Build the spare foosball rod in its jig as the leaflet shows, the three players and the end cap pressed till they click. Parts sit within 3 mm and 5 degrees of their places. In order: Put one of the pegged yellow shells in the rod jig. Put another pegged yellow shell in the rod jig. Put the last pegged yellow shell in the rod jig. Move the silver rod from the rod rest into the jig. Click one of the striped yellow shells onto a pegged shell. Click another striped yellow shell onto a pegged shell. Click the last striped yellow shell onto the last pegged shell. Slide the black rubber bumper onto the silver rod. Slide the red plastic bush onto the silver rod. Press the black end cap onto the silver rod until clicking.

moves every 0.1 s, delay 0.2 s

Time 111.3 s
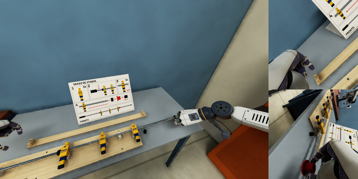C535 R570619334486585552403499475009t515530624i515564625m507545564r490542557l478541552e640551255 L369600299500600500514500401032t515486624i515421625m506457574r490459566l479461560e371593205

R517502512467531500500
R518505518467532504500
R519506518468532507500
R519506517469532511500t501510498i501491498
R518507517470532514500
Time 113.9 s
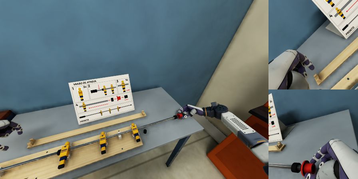C535 R586632357418551476472501596010t515529624i515564626m506543570r490540562l479539556e627597266 L369600299500600500514500401032t515486624i515421625m506457574r490459566l479461560e371593205

R495500498
R496500498m500501501r500500501
R497500499i500499500
hold
Rm500500501
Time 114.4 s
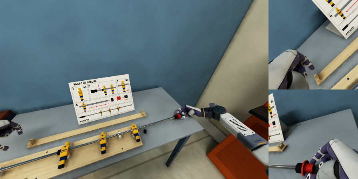C535 R583632357417551476472500596010t515528625i515564625m506543572r490540564l478539558e628597265 L369600299500600500514500401032t515486624i515421625m506457574r490459566l479461560e371593205

Rt500501499l500500501
hold
R498499499501500499500t500501500i500499500
R493498497502500495500t500504499i500496499m500500501r500500501
R488497496504500488500t501510498i501490497m500500499r500500499l501500499
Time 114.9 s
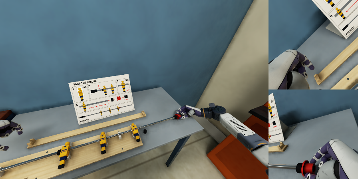C535 R583632356417551476472500596011t515528624i515565626m506543573r490540565l478539559e628597265 L369600299500600500514500401032t515486624i515421625m506457574r490459566l479461560e371593205

R485496495506500477500t502516495i503485495m500500497r500500497l501500497
R481496493509500469500
R476496492510500466500t501517495i502485495m500500497r500500497l501500498
R468497490509499470500t501518494i502483494m500500497r500500497l500500498
R459499488506500481500i502482494m500500497l500500498
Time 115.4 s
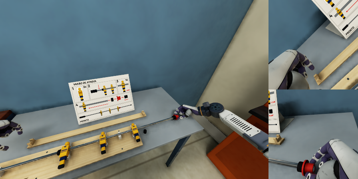C535 R578631355435573481472501596008t515530624i516563625m506544571r490540562l479539556e633587261 L369600299500600500514500401032t515486624i515421625m506457574r490459566l479461560e371593205

R452501486504500490500t502516495i503483494m500500497r500501497l500500498
R450501485i503485495m500500497r500501497l500501498
R451500485t502514496i502487496m500500497l500501498
R450500484t501513496m500500497r500501498
R448501483i501488496m500501498l500501499
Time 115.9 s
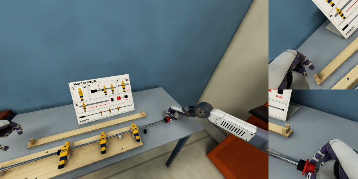C535 R559631349460591489472500596006t515532624i516561625m506544566r490541558l479540553e634583264 L369600299500600499514500401032t515486624i515421625m506457574r490459566l479461560e371593205

R449501483t501511497i502489497r500501499l500501499
R449501482t501510497i502491497r500501499
R450501482t501509498
R452501482t501507498i501492497
R458501484t501508498i501491497
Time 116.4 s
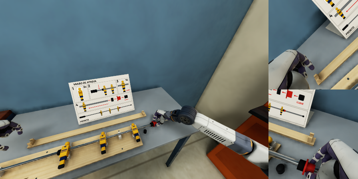C535 R534631341460591489472500596006t515532624i516562625m507545563r490542556l478541551e625597271 L369600299500600499514500401032t515486624i515421625m506457574r490459566l479461560e371593205

R466501487t501510497i501489497
R476501491t501513496i502485495
R485501495t501514496i502484495
Rt501513496i502485495
R498501499i502486496
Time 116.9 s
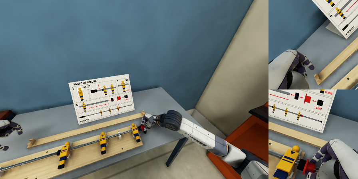C535 R515631334460591489472500596006t516532623i515562625m507545563r490542556l478541551e613609277 L369600299500600499514500401032t515486624i515421625m506457574r490459566l479461560e371593205

Rt501512497i502487496
Rt501511497
Rt501508498i502490497
Rt501504499i501496499
R499501500t500499500i500501500
Rt500497500i500503500
R500499501t500495500i500504500
R504491502t500487500i499512500m500500502r500500503l500499501
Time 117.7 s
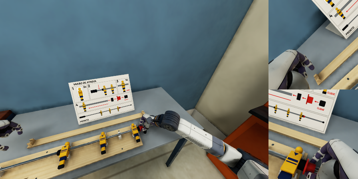C535 R513632333460591489472500596007t515532624i516564625m507545563r490542556l478541551e611610278 L369600299500600500514500401032t515486624i515421625m506457574r490459566l479461560e371593205

R509481503500500499500t500495500i499504500m500499507r500499504l501498505
R512475503502493496500t500489500i500510500m500498508r500497504
R511473502504485490500m500499507r500498505l500499503
R507480500508475485500m500500504r500499505l500500502
R502489496511467481500m500501503l500500502
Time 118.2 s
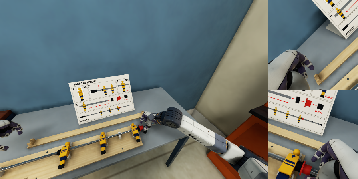C535 R516626334462592488469500595022t515521624i515573625m507543569r490541560l479539555e613607280 L369600299500600500514500401032t515486624i515421625m506457574r490459566l479461560e371593205

R500497493514462480500
R499498492518461481500r500500502l500500502
R500499491521461484500r500500501
R501499490522461487500
R503500489524461490500
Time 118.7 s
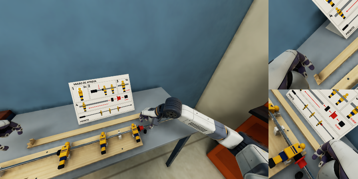C535 R519621332493600494429499570031t515515624i515579625m507544574r490540565l479539558e613598290 L369600299500600499514500401032t515486624i515421625m506457574r490459566l479461560e371593205

R503500489525461493500
R505501490526461497500
R506502491526461500500
R507506492524464503500
R506511493522467505500
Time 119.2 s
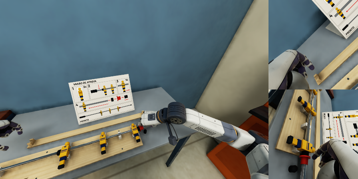C535 R520620329503594535401499510032t515515624i515579625m507544574r490540566l478539559e620592286 L369600299500600500514500401032t515486624i515421625m506457574r490459566l479461560e371593205

R505516495518472506500
R504519497514477506500
R503516498509484505500
hold
R500502500502498501500
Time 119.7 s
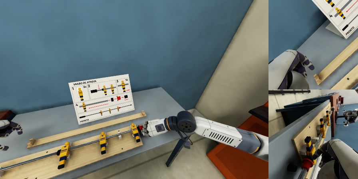C535 R521625326467573560412499452032t515515624i515579625m507544574r490540566l478539559e630584274 L369600299500600500514500401032t515486624i515421625m506457574r490459566l479461560e371593205

hold
hold
R499515506497499498500t500504501i500496500
R497528511495499496500t501509500i501491499m500500499r500500499
R496530512497500498500t500503500i500497500m499500500r500501500
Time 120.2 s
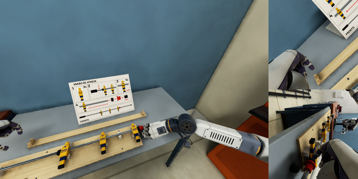C535 R522627326461569561415499447032t515515624i515579625m507544574r490540566l478539559e630584273 L369600299500600500514500401032t515486624i515421625m506457574r490459566l479461560e371593205

R497521507502500501500t501512498i501488498m500500499r500500499
R499512503t499498500i499502500m500500501r500500501
R500506501503500501500
Ri499507501
hold
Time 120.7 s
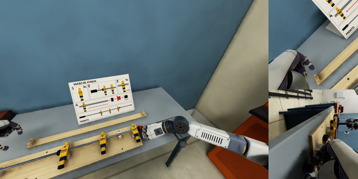C535 R520638330462571559416500446017t516524623i516569624m506544573r490540565l478539559e627591275 L369600299500600499514499401032t515486624i515421625m506457574r490459566l479461560e371593205

Rt500499500
Rt500506500i500495500
R500500500t500511500i500488500
Rt500505500i500494500
Rt501509498i501491498m500500499r500500499
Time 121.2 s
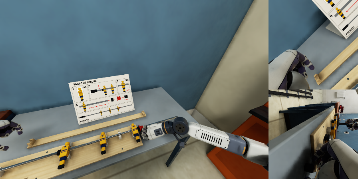C535 R520638330462570560416500446025t515519624i515575625m506544575r490540566l478539559e627591275 L369600299500600500514500401032t515486624i515421625m506457574r490459566l479461560e371593205

Rt500502500i500496500m500500499r499500500
Rt500502501m500499500
Rt500498500i500501500
Rt501515496i502485495m500500498r500500498l501500499
Rt503527490i505474489m500500497r501500497l501500497
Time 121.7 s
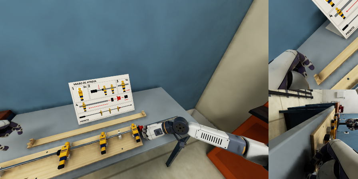C535 R520638330462570560416500446009t515529624i515564625m506544574r490540566l478539559e627591275 L369600299500600500514500401032t515486624i515421625m506457574r490459566l479461560e371593205

Rt503529488i505473488m500500497
R500499499t503527490i505475490m500500497r500500497l501500497
R502495494t503523492i504479492m500500497r500500497
R504488489t502518494i503483494m500500497r500500497l500500498e508486496
R505477485t501510497i501491497m500500497r500500497l500500498
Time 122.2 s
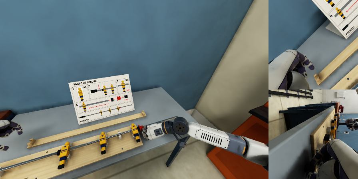C535 R520638330462570560416500446005t515532623i516560624m507543571r490540563l479539556e627591275 L369600299500600500514500401032t515486624i515421625m506457574r490459566l479461560e371593205

R504467486t500503499i499498499m500500497l500501498
R503465489t501502500i500499500m500500497r500501498
R502469494m500501499r500502500l500501500
R501482498m500501501l500500501
Rt500504499i500495499
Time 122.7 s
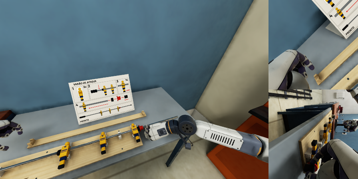C535 R522628325462570561416500446007t515531624i515562625m507543566r490540559l479540553e631583272 L369600299500600500514500401032t515486624i515421625m506457574r490459566l479461560e371593205

R500500500t500503499i500496499m500500502r499500501l500500501
R500500500i500497499m500499502r499500502l500500502
Rt500502500m500499503
R505498500497504499500i500498500m500500503r500499502l501499502
R514495502492511496500t500501500r500499502l501499502
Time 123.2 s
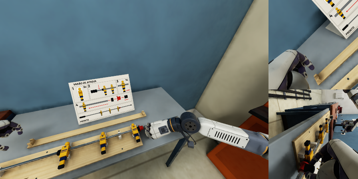C535 R522622324462570560416500446007t515531624i515562625m507544567r490541560l478540554e632581272 L369600299500600500514500401032t515486624i515421625m506457574r490459566l479461560e371593205

R524492503486519493500i500498500m499500502r500499502
R533490505480526492500m499500502r500500502
R539489506475530492500i500499499l500500501
R543487508472533495500
R544487508472533498500m500500501l500500501
